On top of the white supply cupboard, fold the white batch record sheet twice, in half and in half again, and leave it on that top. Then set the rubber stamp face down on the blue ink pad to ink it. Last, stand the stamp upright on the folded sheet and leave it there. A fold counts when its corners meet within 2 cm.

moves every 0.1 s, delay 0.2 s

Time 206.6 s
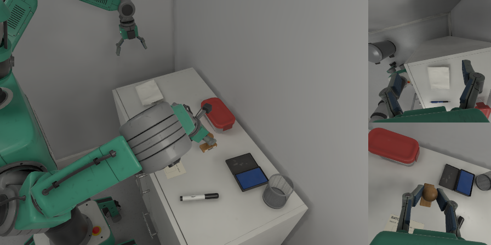C547 R528686405551580532550503413028e487591324 L437681536500600500591500542116e369590499

R540503472500505499500
R536502475500505499500
R531502479500506500500
R525502484500505500500
R518503488500504500500
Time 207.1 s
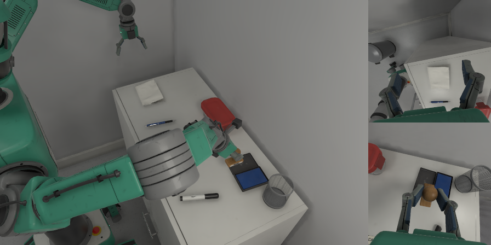C547 R551688389554580527541503409028e490595314 L437681536500600500591500542116e369590499

R513505491
R510506493500502499500
R508506494
R505507496500501500500
R503508497500501500500
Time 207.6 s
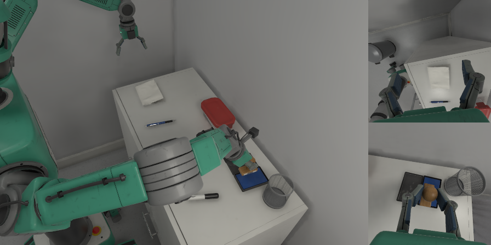C547 R561691383555580523535503406028e492599314 L437681536500600500591500542116e369589499

hold
hold
R498498500
hold
hold
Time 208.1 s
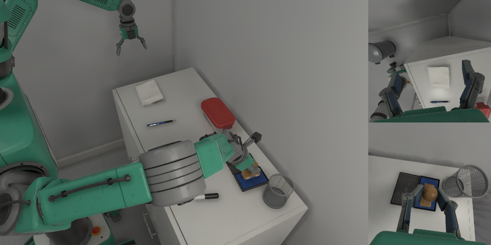C547 R563695382556580522533503406028e494601314 L437681536500600500591500542116e369589499

hold
hold
R498498500
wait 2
R499498500
hold
R499500500
R499504500
R500506500
R500506499
